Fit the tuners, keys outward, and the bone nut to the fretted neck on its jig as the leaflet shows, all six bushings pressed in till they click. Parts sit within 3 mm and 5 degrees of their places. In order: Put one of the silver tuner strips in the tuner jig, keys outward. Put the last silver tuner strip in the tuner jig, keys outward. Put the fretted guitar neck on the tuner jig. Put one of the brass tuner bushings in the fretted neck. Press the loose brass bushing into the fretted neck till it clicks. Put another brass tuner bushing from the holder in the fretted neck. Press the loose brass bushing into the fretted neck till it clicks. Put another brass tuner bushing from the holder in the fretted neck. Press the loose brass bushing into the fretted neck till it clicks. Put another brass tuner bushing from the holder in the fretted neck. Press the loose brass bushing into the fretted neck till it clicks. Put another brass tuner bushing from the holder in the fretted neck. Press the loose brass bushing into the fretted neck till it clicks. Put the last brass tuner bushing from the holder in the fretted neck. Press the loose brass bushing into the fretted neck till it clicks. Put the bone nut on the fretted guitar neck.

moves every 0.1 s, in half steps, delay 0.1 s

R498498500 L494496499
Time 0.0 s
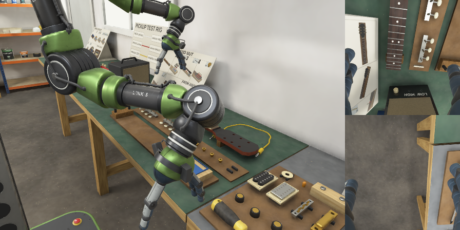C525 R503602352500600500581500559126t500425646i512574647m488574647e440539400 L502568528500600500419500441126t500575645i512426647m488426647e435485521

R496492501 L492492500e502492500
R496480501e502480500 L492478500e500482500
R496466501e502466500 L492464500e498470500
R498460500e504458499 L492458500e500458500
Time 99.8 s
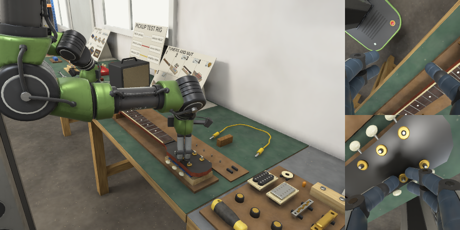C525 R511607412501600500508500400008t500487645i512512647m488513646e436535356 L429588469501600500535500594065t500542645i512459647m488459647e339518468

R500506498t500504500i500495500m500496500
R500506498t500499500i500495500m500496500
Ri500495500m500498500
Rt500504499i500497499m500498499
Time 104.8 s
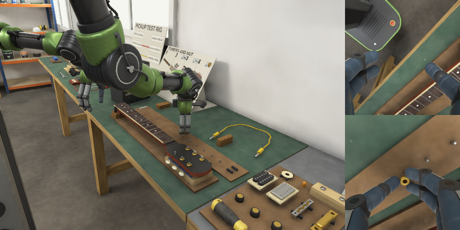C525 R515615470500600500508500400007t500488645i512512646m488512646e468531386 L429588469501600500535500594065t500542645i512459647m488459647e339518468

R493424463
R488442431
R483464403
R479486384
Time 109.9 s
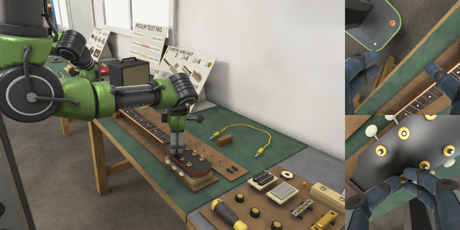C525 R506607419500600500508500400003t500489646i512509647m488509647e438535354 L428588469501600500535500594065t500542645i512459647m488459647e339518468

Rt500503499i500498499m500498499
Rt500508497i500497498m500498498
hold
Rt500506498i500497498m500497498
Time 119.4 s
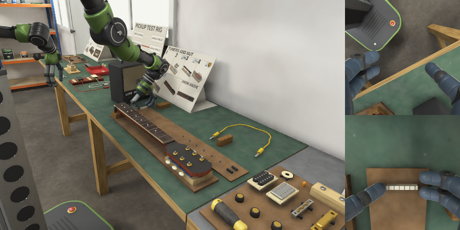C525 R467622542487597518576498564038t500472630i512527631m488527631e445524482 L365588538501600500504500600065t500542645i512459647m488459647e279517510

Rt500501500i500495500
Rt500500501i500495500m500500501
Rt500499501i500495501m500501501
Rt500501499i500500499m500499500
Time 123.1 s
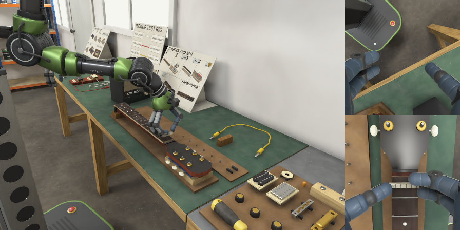C525 R501605439516595475423496436026t500478629i512516629m488526631e394533445 L365588537501600500504500600065t500542645i512459647m488459647e279518510

R503504493
hold
hold
hold
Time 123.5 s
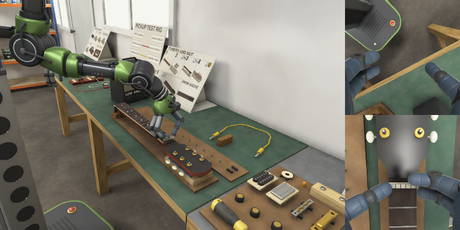C525 R501606437516595474423496437026t500478629i512515629m488526631e395533446 L365588537501600500504500600065t500542645i512459647m488459647e279518510

hold
Rt500505498m500491497
hold
R500500500i500501501
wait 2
R500504500498500499500
R502506500498498499500m500492497
R500508500498498499500
R500506500
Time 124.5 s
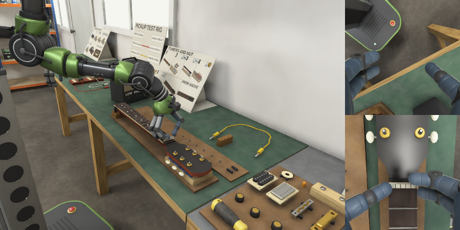C525 R501607437516595473423495436026t500478630i512516630m488526631e395533445 L365588537501600500504500600065t500542645i512459647m488459647e279518510

R500506500
hold
hold
hold
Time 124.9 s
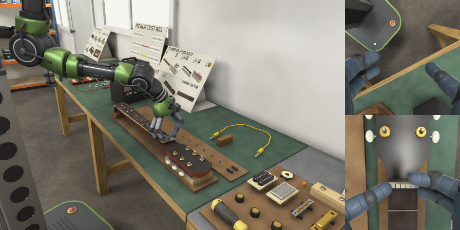C525 R502608437517595473423495436026t500478630i512516630m488526631e395533445 L365588537501600500504500600065t500542645i512459647m488459647e279518510

R498502500
R496502501
R496502501500500498500
R498502500500500500500
R500502498508500506500
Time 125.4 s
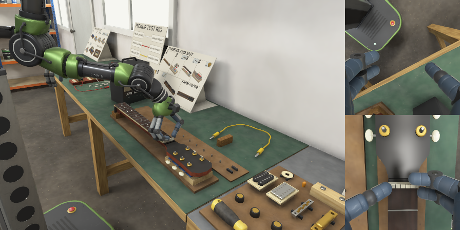C525 R501608437517595473423496436026t500478630i512516630m488526631e395533445 L365588537501600500504500600065t500542645i512459647m488459647e279518510

R501502498517500512500
R503504495520500516500
R503504495517500512500
R503504497510500508500
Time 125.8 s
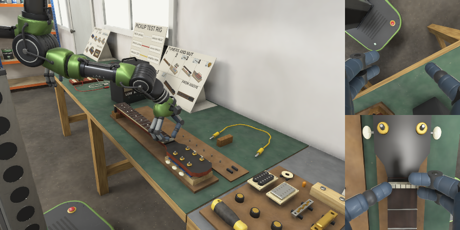C525 R501609437512597480423496436026t500478630i512516630m488526631e398534447 L365588537501600500504500600065t500542645i512459647m488459647e279518510

R501504498
R501504498502500501500
hold
hold
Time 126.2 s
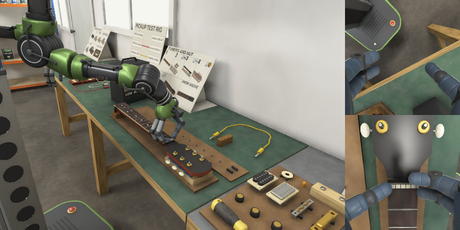C525 R501609437509598485424497436026t500478629i512516630m488526631e400534447 L365588538501600500504500600065t500542645i512459647m488459647e279518510

hold
Rt500502499m500496499
Rt500500501m500499500
Rt500498500i500502500m500501500
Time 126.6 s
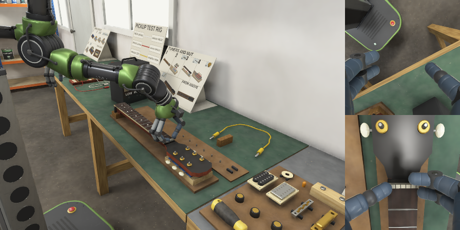C525 R501609437509599485424497436026t500478629i512516630m488526631e400534447 L365588538501600500504500600065t500542645i512459647m488459647e279518510

Rt500497500i500503500m500503500
Rt500495500i500505500m500505500
R500500500t500491500i500512500m500508503
Rt500490500i500512500m500505500
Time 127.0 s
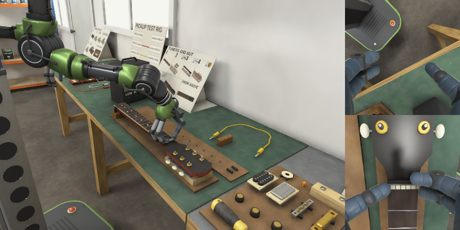C525 R501610437509599485424497436031t500475629i512519630m488529632e400534447 L365588537501600500504500600065t500542645i512459647m488459647e279518510

Rt500494500i500509501m500500499
Rt500499500
hold
Rm500499499
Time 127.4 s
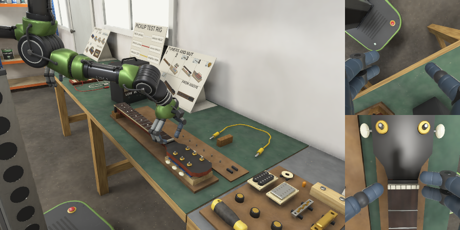C525 R501609437509598485424497436046t500468629i512530631m488531631e400534447 L365588537501600500504500600065t500542645i512459647m488459647e279518510

hold
R500490498
R498472499
R497452497
R498438492500496502500
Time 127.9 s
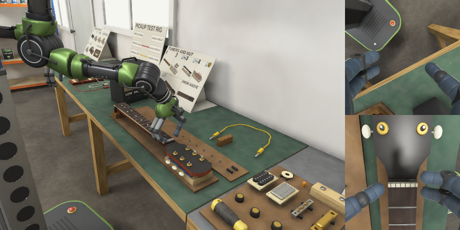C525 R501607437509598485424497436045t500468629i512530631m488531631e400534447 L365588537501600500504500600065t500542645i512459647m488459647e279518510

R500436482505490503500
R500440467508480506500
R503446452513470509500
R504454439515462513500
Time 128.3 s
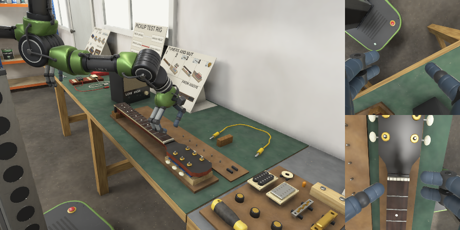C525 R501596433507599488429497430045t500468629i512530631m488531631e400534448 L365588537501600500504500600065t500542645i512459647m488459647e279518510

R503462436516462515500
R503470442513466513500
R500480457511474510500
R498490476
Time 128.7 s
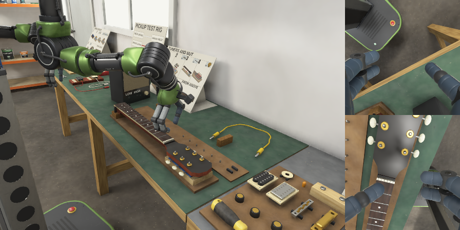C525 R501590423502600498446500416045t500468629i512530631m488531631e412536447 L365588537501600500504500600065t500542645i512459647m488459647e279518510

hold
R500498498
hold
hold
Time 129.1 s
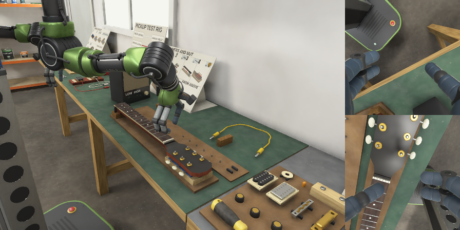C525 R501589421500600500449500414045t500468629i512530631m488531631e416536445 L365588537501600500504500600065t500542645i512459647m488459647e279518510

hold
hold
hold
hold
hold
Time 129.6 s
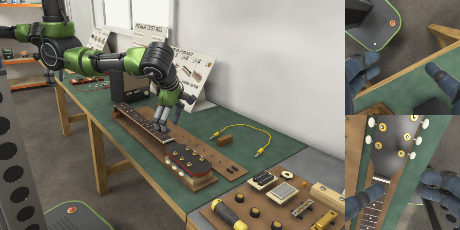C525 R501589421500600500449500414045t500468629i512530631m488531631e416536445 L365588537501600500504500600065t500542645i512459647m488459647e279518510

hold
hold
hold
hold
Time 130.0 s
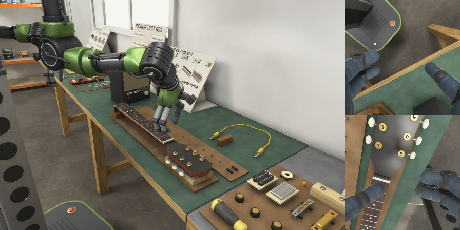C525 R501589421500600500449500414045t500468629i512530631m488531631e416536445 L365588537501600500504500600065t500542645i512459647m488459647e279518510

hold
hold
hold
hold
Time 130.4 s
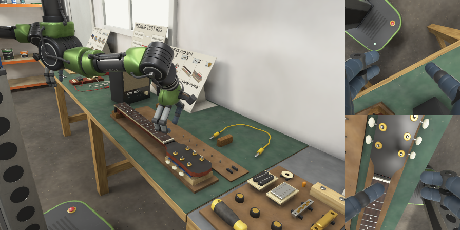C525 R501589421500600500449500414045t500468629i512530631m488531631e416536445 L365588537501600500504500600065t500542645i512459647m488459647e279518510

done
